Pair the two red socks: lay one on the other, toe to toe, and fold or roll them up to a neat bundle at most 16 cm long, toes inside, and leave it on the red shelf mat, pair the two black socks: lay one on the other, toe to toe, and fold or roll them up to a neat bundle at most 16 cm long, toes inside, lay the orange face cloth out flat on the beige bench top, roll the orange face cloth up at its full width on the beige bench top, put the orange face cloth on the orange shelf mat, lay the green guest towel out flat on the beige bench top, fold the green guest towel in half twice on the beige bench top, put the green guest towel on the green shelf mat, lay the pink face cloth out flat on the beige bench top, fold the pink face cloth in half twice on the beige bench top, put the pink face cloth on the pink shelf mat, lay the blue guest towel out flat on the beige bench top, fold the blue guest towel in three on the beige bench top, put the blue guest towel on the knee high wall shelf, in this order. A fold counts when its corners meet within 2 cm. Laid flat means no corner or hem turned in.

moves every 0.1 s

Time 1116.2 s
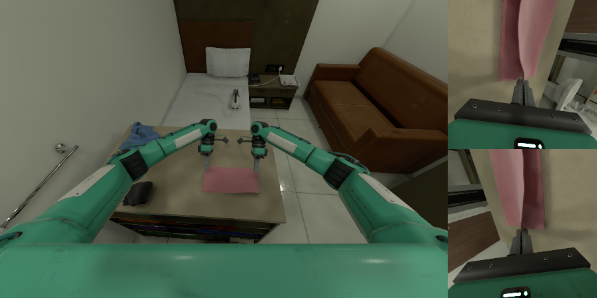C548 R537663351495576435505566575002e596606314 L475662356495576435494435424002e417604322 E500550

R497511505496500500500e484495510 L497511504495500501500e517494506
R498511505496500500500e484495509 L497510505496500501500e518494506
R499510503497500500500e485497508 L498509503497500500500e517496505
R500508502498500500500e488497507 L499508502498500500500e516496504
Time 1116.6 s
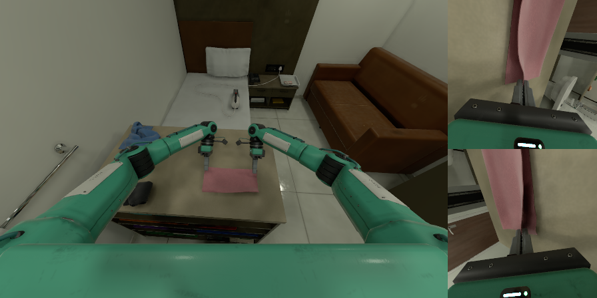C548 R537668353495571430505570571002e591604317 L474667357494571430495430429002e423602324 E500550

R500508501498500500500e488497506 L499508502498500500500e517496504
R500508501498500500500e488498506 L500507502498500500500e518497504
R500504501e491498504 L500504501
hold
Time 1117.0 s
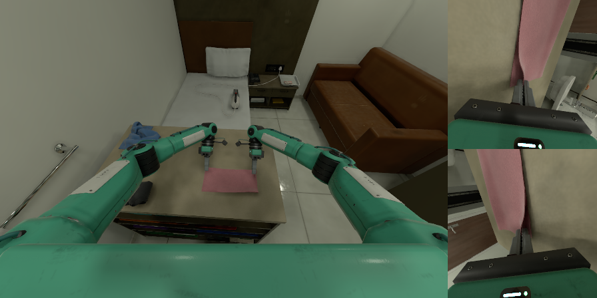C548 R537671354495569428505572569002e588603319 L474670359494569428495428431002e427601325 E500550

hold
hold
L499499499
hold
R500499499500500500514 L500498498500500500514
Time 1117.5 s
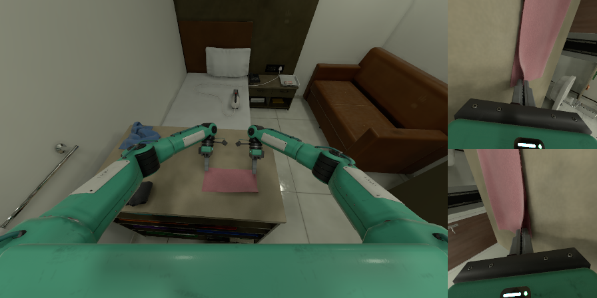C548 R537671355495569428505572569002e588603319 L474670359494569428495428431002e427601325 E500550

R499498498500500500507 L500497497500500500507
R499497498500500500512e499495503 L499496497
R500496498 L499497497
R500496500 L500497500500500500506
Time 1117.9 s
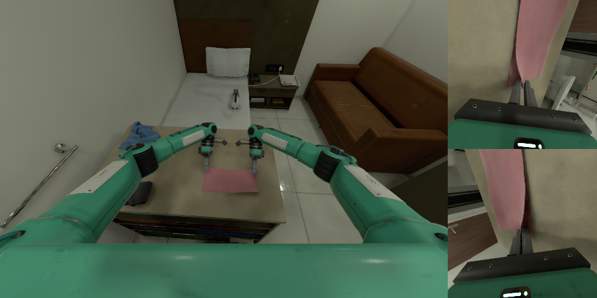C548 R537670354495569428505572569002e589602320 L474669358494569428495428431008e426601325 E500550

R500497502 L500498503
R500498506 L501498506
R500499508 L501498507
R500499508501500500500 L500498508
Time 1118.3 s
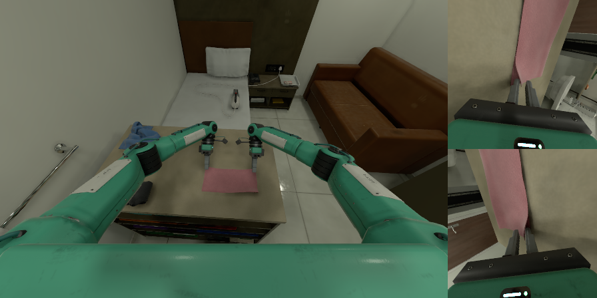C548 R537670357495569428505572569014e586601321 L474669361494569428495428431014e430600326 E500550

R501498508502500500500 L500498508502500500500
R501498508502500500505 L500498508503500500500
R500498508502500500500 L500498508503500500505
R499495507505500499513 L502495506505500500513
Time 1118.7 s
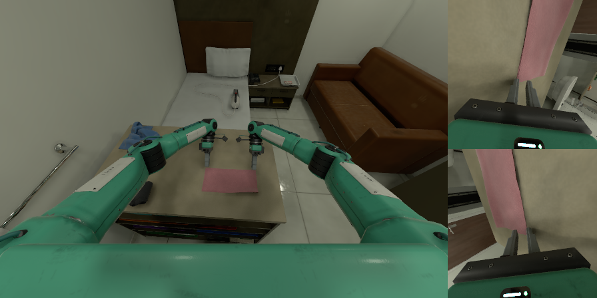C548 R537669361495571430505571571019e584600322 L474669365494571430495430429019e433598327 E500550

R497489504511500499500 L503489503510500499500
R495484501514500499512 L504484500514500499512
R493481499515500499500 L505481498515500499500
R493482500515500499511 L506481498515500499511
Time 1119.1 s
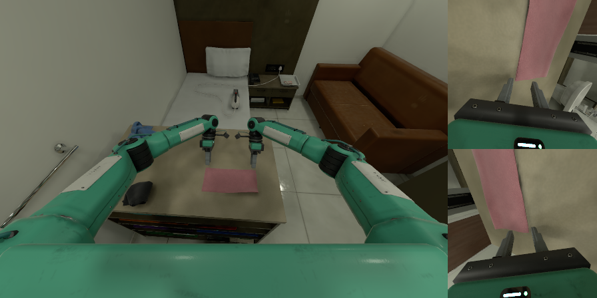C548 R536665362496581442506559581039e593597321 L476664366495581442494441419039e421596327 E500550

R493483500514500499500 L505483499514500499500e477489500
R495487500511500500500 L504487499510500498500
L502493499505500499500
R500498499
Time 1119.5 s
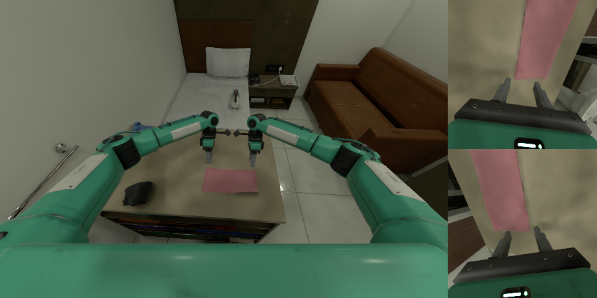C548 R533659363497591458506542590050e599594320 L478658366496590458493457410050e413593327 E500550

hold
hold
hold
hold
L499498498
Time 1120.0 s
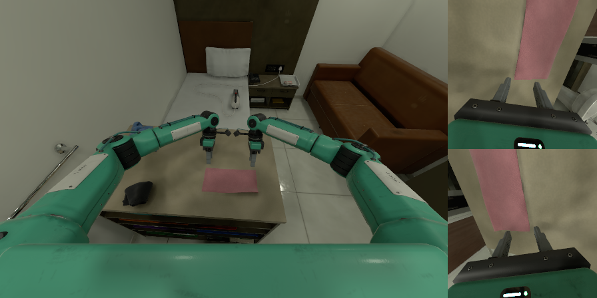C548 R533659363497590457506543590050e599594319 L478658366496590457493457410050e413593327 E500550

R500499498
hold
L499499499
hold
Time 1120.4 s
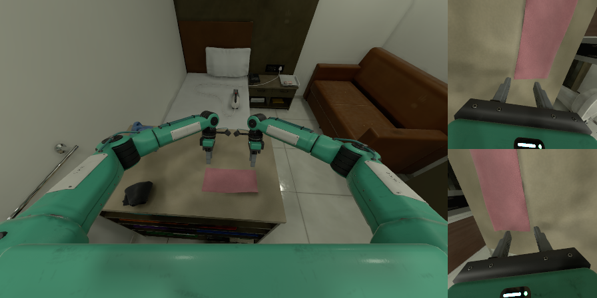C548 R533659363497590457506543590050e599594319 L478658366496590457493457410050e412592327 E500550

R499499498501500499505 L500500497501500500505
R497501491507500499500 L501502490506500499500
R495503482512500499509e518499491 L501503481512500499505
R494503476514500499500 L502503477515500499500
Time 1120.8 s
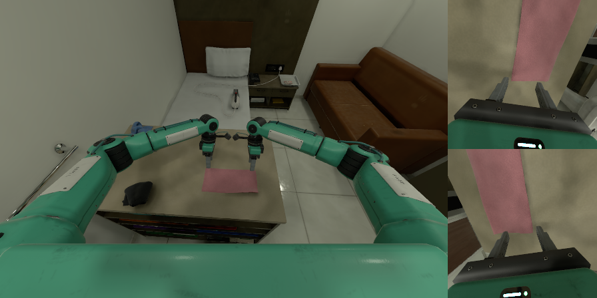C548 R532660358498595468507532595060e604594317 L479659361497595468493468405060e407593325 E500550

R494503477514500499505 L502503476515500499505
R495505478514500499500 L502505477514500499500
R494504478514500500505 L503505478514500499505
R494504478514500500500 L503505478514500499500
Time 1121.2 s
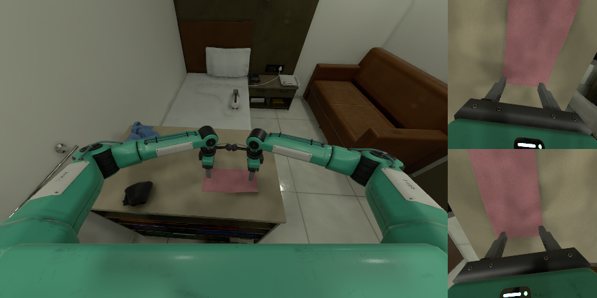C548 R530662348499599490507510599070e611595312 L480661352498599490493490401070e397595321 E500550

R494505479513500499500 L503505478513500499500
R494508487509500499500 L504508486508500499500
R495514495 L504513495
R496517500 L505517499
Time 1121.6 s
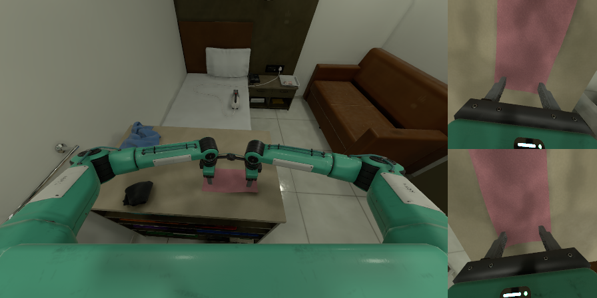C548 R528667344500600500507500600070e613598310 L482666347499600500493500400070e394598318 E500550

R496516501 L505517499
R497512499 L503513499
R499508498 L501509498
R500507498 L500507498
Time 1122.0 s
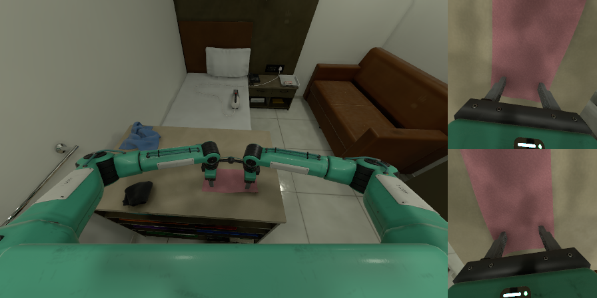C548 R527672344500600500507500600070e611600309 L483671347499600500493499400070e396601317 E500550

R500507499500499500500 L500506498500499500500
R499504503500494500500 L499504494500494500500e499501499
R500502506500489500500 L499501489500489500500
R500502507499487500500 L499500486500487500500
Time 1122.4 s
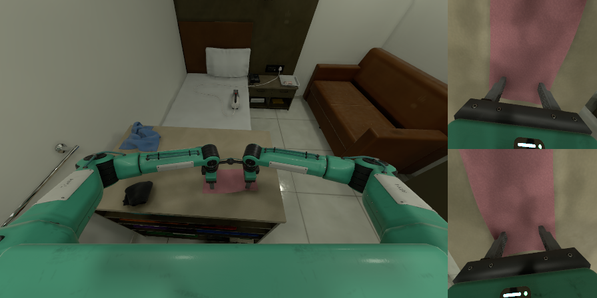C548 R526673346500600500496500600070e610600310 L483673344499600500504500400070e396602317 E500550

R500502507499486500500 L500500486500486500500
R499503507500486500500e496494507 L501500486500486500500
R498503507500486500500 L502500486499486500500
R498503507499485500500 L502500486499486500500
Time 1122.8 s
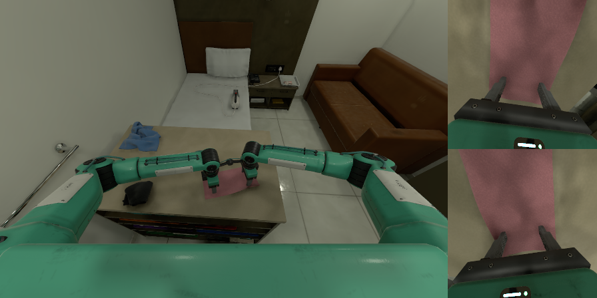C548 R526673350500600500476500597070e609598313 L483673339499600499525500403070e395605314 E500550

R497502507499485500500 L503500486500486500500
R496503506500486500500 L503500486500486500500
R496503506500486500500 L504500486500486500500
R496502506499486500500 L504499487500486500500
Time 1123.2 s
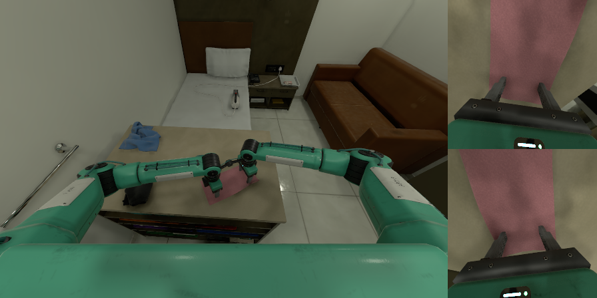C548 R525673352500600500459500591070e607596315 L485673334499600500542500409070e395609312 E500550

R495502506499485500500 L505499487499486500500
R494503505500485500500 L505500487499486500500
R493503504500486500500 L506500488500487500500
R493503504500486500500 L506500488500487500500
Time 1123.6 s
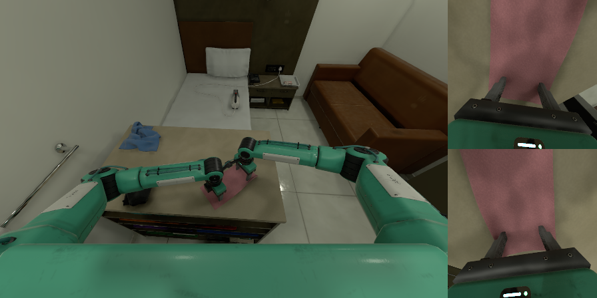C548 R522673355500600500441500580070e604595317 L487673328499600499560500420070e396613310 E500550

R493503505500486500500 L507499488500486500500
R493503504499485499500 L507499488500486499500
R492503503499485499500 L507500489500486499500e505506496
R492503503500486500500 L508500490500486500500
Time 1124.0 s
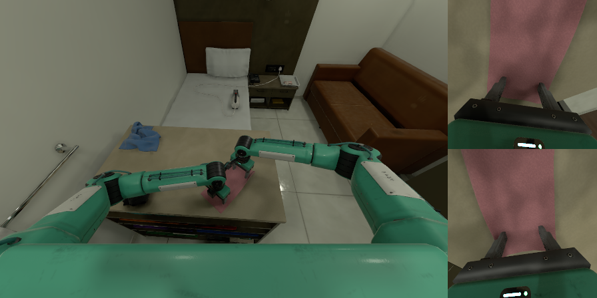C548 R519673358500600500423500564070e601594319 L490673323500600499577500437070e398617307 E500550

R491503502500486500500 L508500490500487500500
R491503501500486500500 L509499490500487500500
R490503501499485500500 L508499490500486500500
R490503501499485500500 L509500491500486500500
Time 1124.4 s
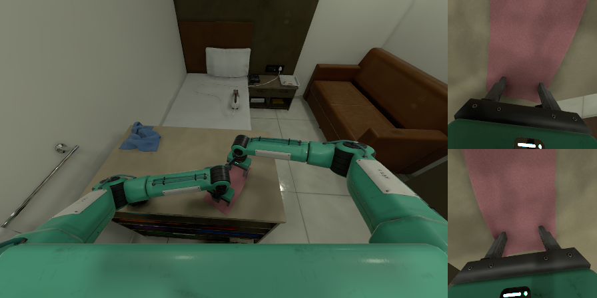C548 R515673359500600500412500547070e597593321 L494673319500600499589500454070e402621305 E500550

R489503500500486500500 L510500492500486500500
R490503499500486499500 L510499493500486500500
R490503499500485499500 L509500493500487500500
R489503498500485500500 L509500494500487500500
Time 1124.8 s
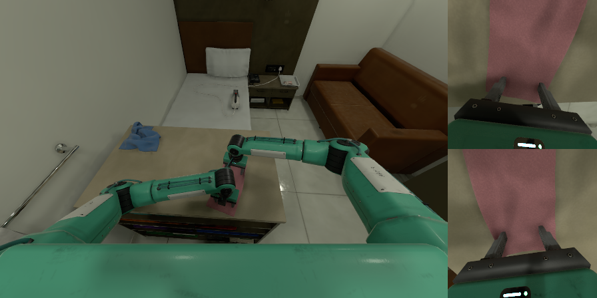C548 R510673359500600500404500527070e593593323 L498673316500600499596500473070e406625303 E500550

R489503498500486500500e488497506 L510500494500486500500
R489503497499486499500 L511500494500486500500
R489503497499486500500 L509500495500487500500
R493503497500491500500 L505500497500492499500
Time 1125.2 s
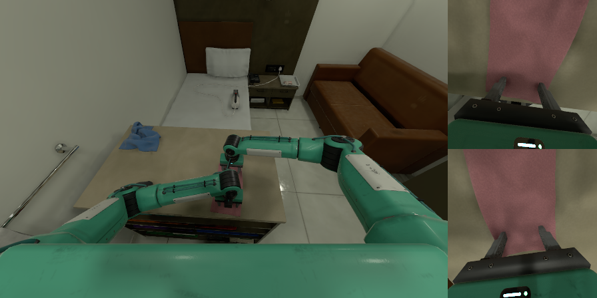C548 R506673359500600500400500508070e589591325 L502673314500600499600500492070e411629300 E500550

hold
hold
hold
R498503495499498500500 L501500496500499500500
R497503492499497499500 L502499493500497500500
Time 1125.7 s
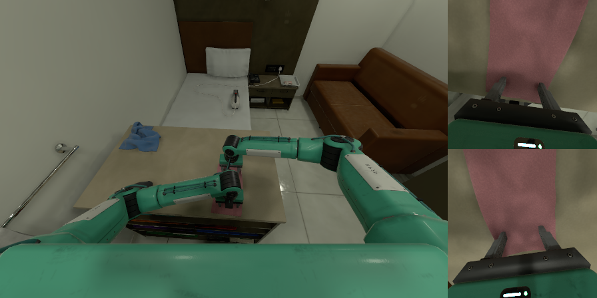C548 R506673358500600500400500506070e589591325 L503673313500600499600500494070e412630300 E500550

R497503490500496499500 L502499491500496500500
R497503490500496500500 L502500491500497500500
R498503489 L501500491
R499502488 L500500491
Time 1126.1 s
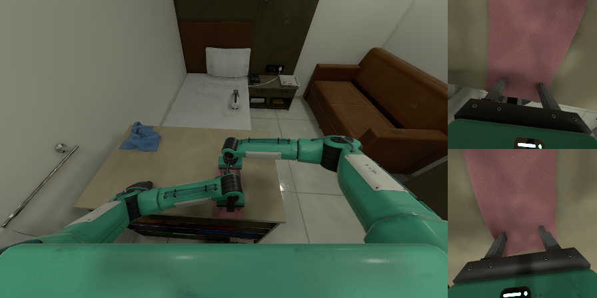C548 R505673355500600500400500502070e589591325 L504673310500600499600500498070e413631298 E500550

R499503488 L499500490e498500499
R500503489 L499500490e498500499
R500503489 L499500490e498501498
R500503489 L499499490
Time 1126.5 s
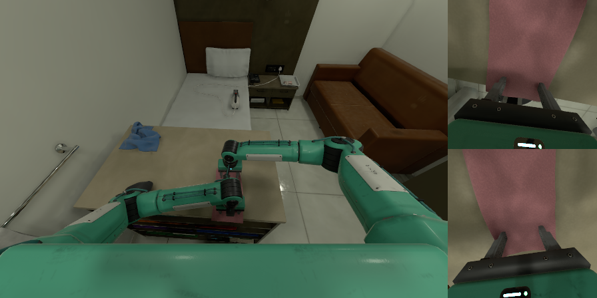C548 R504673351500600501400500502070e590592325 L503673306500600499600500498070e412632297 E500550

R500503491
L500500497500499500500
L500500499
hold
hold
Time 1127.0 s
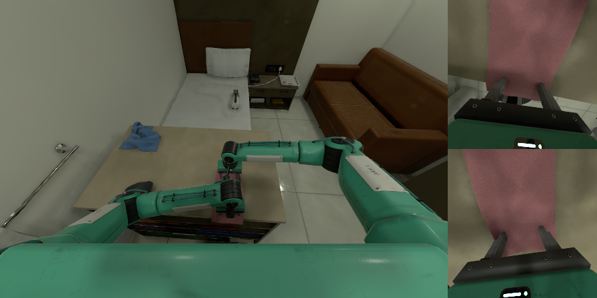C548 R504673350500600500400500502070e590592325 L503673305500600499600500498070e412632296 E500550

hold
L500500500
L501500500
L501500500
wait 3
R501491498 L500489500
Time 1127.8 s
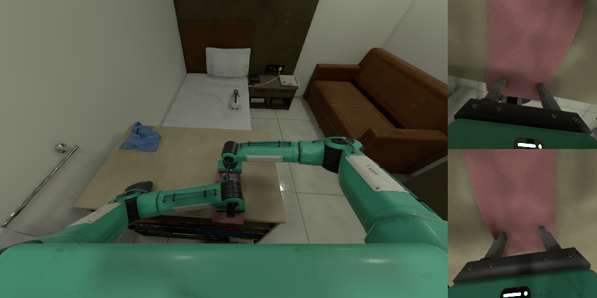C548 R504673350500600500400500502070e590592325 L504673305500600499600500498070e412632297 E500550

R501480497 L499478500
R501474498 L499475499e499488515
R503476497500501500500 L498477498501502500500e497481522
R505482494499507502500 L495482498502507501500e495476525
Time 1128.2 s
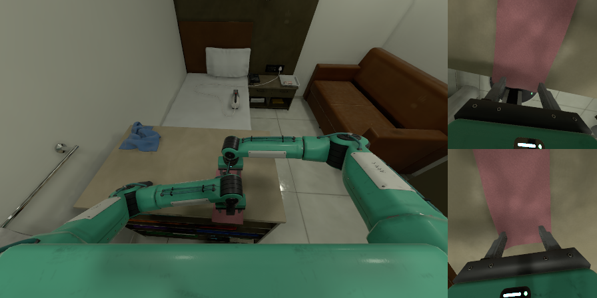C548 R505664349500600500400500502070e592588325 L503664305500600500600500497070e412627302 E500550

R508487492499514504500 L492487497503513502500e494474525
R510490490499517504500 L491491497504517502500e493478519
R511492489498518505500 L491494497504517502500e493485512
R511494489498518505500 L490495496504517503500
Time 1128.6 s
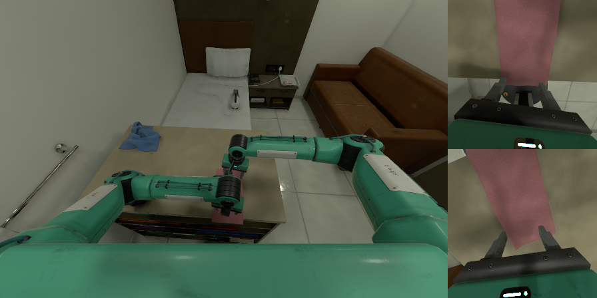C548 R509659345493600499404494526070e601588322 L499659304498600506597503475070e409618310 E500550

R512494489499517505500 L489494496504517503500
R512493489499517505500 L489494496504517502500
R512493489498517505500 L490494496505517502500
R512494488498517504500 L489495496505517503500
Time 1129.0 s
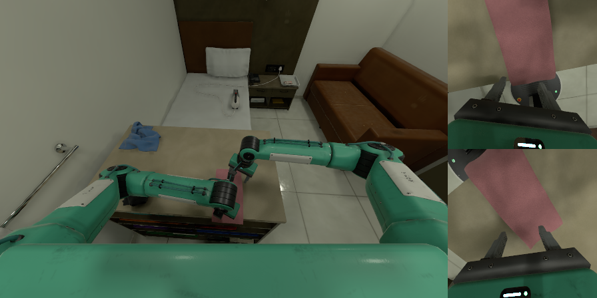C548 R514657341485599500414487550070e611589315 L495657303497599513587509452070e407614313 E500550

R512494489499518504500 L489494496504517503500
R510495488499518505500 L490495496504517502500
R508495487499517505500 L491496497505516502500
R505497485501514505500e516502485 L493497497506516501500
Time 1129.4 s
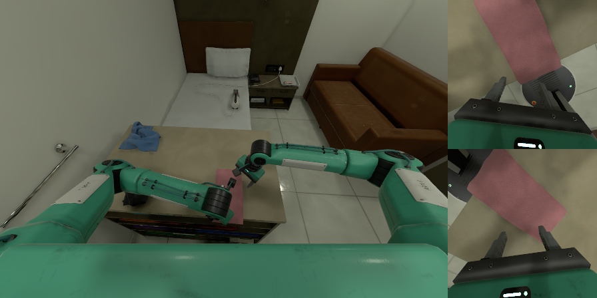C548 R519655336479598503432483571070e619591308 L491655301498598521572516432070e403609316 E500550

R503500483504512505500e515504484 L495499497507515500500
R501501481506512506500e513507483 L497500497508515500500
R499502479506512506500 L497501497508515500500
R498502479506512505500 L498501497508515499500
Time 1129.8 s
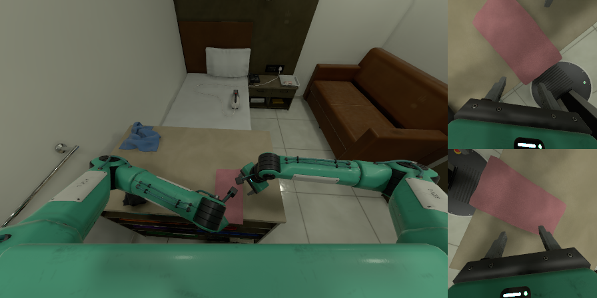C548 R519655328472595515448472581070e625594301 L489655301504595532554525420070e401605317 E500550

R498502480506512505500 L498501497508515499500e495489505
R498502480506511505500 L497501497509515500500
R498502480506511506500 L497500497509515500500
R498502480506512506500 L498501497508515499500e488496497
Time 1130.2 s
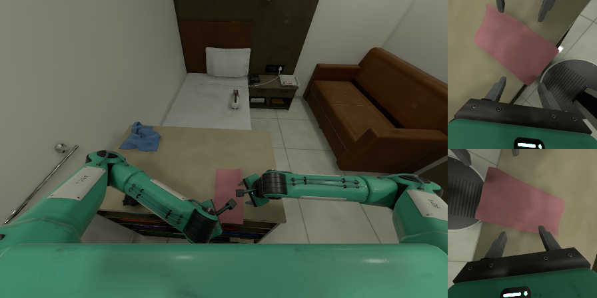C548 R519656321469591526463463585070e628600293 L488656300512591541538534414070e399601319 E500550

R498502480506512505500 L498501497508516499500e487497495
R498502480506512505500 L497501496508516500500e489494498
R498502480506512506500 L497501497508515500500e491490501
R498502480506512506500 L498501497508515499500
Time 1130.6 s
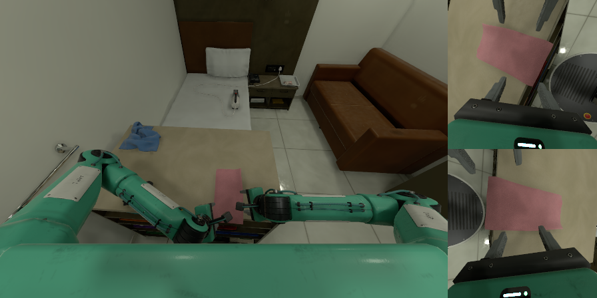C548 R518657312467585542485452586070e629609284 L488657299524584548515546412070e395599318 E500550

R498503479506511505500 L498501497508515499500
R497504480506511505500 L498503497508515500500
R496505481507511505500 L499505496509514500500
R496508482510507503500 L500508496511509499500e493510491
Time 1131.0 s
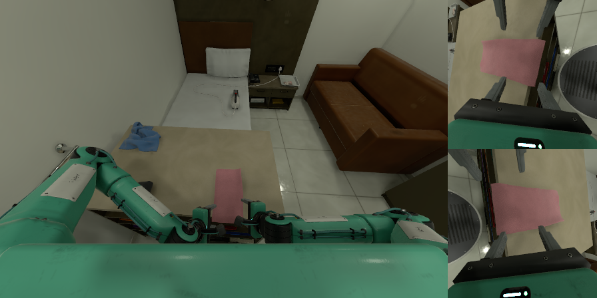C548 R517659304469578555503443582070e627619274 L487658298536578552496556418070e391596318 E500550

R495510482513502501500 L500510495513504498500e492527480
R493512482515499500500 L501513493514502497500e492535473
R492514483515499500500 L501514493515501497500e493535471
R493516487515499500500 L501516495515501498500e494531471
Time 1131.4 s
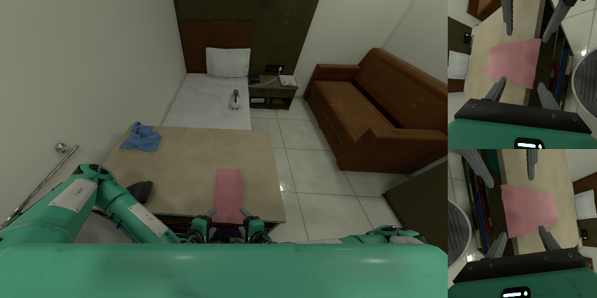C548 R515665296469565570505428569070e624626264 L488663296541565564495572431070e388609308 E500550

R494518492514499500500 L501519498514501498500e494527471
R496519500511499500500 L502521505510500498500e493520475
R498519509507499500500 L502521511506500499500e492513480
R500516517 L502517518503500500500e492506487
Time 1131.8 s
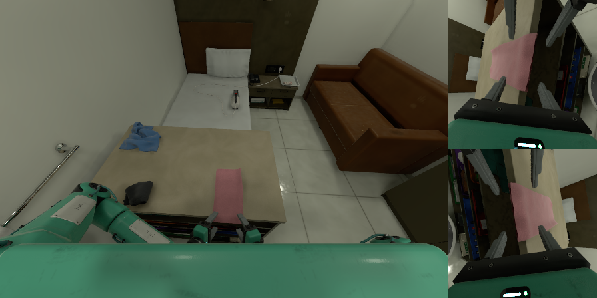C548 R513673297468552579504417556070e621629261 L488673298542553573496582443070e385618298 E500550

R501512521 L501513521e494500496
R501506514 L501507515
R500501505
hold
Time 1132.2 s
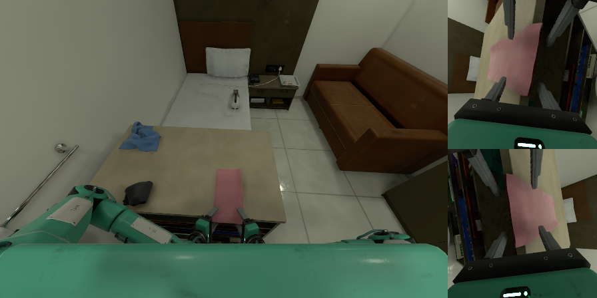C548 R513676302468552579504417556070e621629263 L489676304542553574496583444070e384618296 E500550

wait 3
R500500500
hold
R500500499
hold
hold
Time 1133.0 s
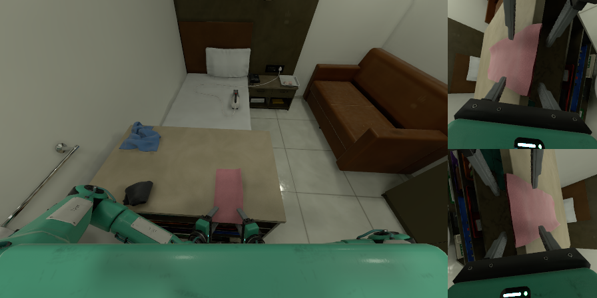C548 R513677303468552579504417556070e621629263 L489676304542553574496582444070e384618296 E500550

hold
R500495498500500500490 L499496498500500500490
R500492496500500500478 L499493496500500500478
R500492494 L499492494
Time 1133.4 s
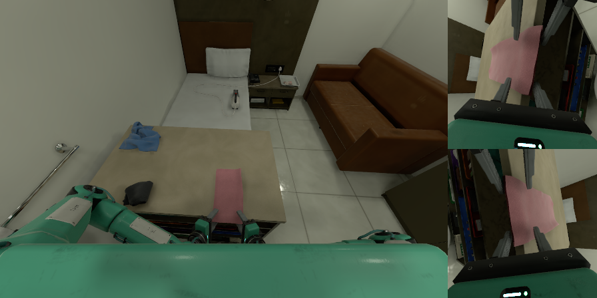C548 R513675302468552579504417556048e621628263 L489674303542553574496582443048e384618296 E500550

R499494493500500500488 L499494493500500500488
R499495493 L499495493
R500495494501500500490 L500495493501500500490
R500495495 L500496495
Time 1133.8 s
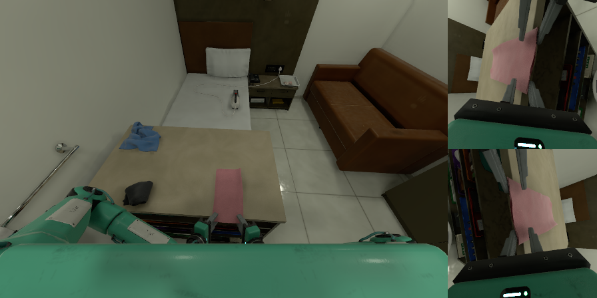C548 R513673299468552579504417556026e622629262 L489672301542552574496583444026e383619295 E500550

R500496496 L500497496500500500500
hold
L499498499
R499500499500500500490 L500498499500500500490
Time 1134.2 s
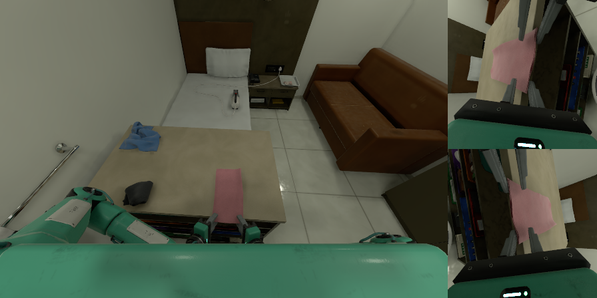C548 R513672299468552579504417556017e622629261 L488672300542553574496582444017e383619295 E500550

R499499499
R500498499 L500499499
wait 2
L500499499
hold
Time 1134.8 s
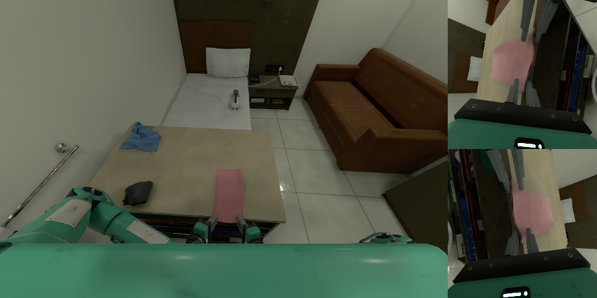C548 R513672299468552579504417556016e622629261 L488671300542553574496582444016e383619295 E500550

R500500499500500500496 L500499499500500500496
hold
R500500500 L500500500500500500497
R500500500500500500497
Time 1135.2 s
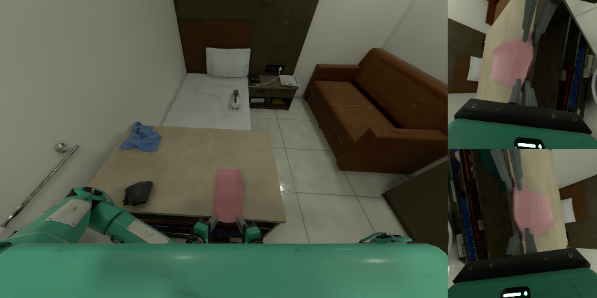C548 R513672299468552579504417556012e622629261 L488672300542553574496582443009e383619295 E500550

hold
R500500499500500500497
hold
hold
